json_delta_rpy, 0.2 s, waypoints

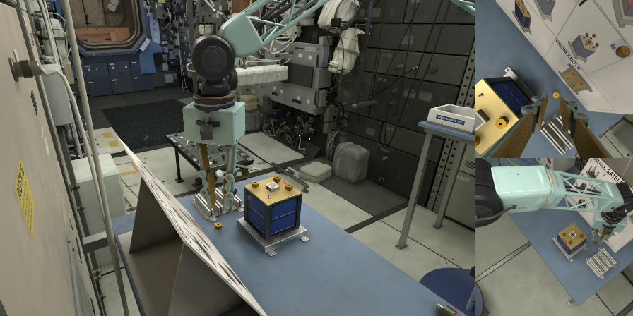R 974 -349 913, -1 0 -100, 67 -74 -1, 30. Camera 1262 250 1327, -45 -79 -42, -87 50 -1

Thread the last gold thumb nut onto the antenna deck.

{"arm": {"position": {"x": 2.3, "y": -2.2, "z": -17.8}, "rotation": {"roll": -0.1, "pitch": -0.5, "yaw": 16.0}}}
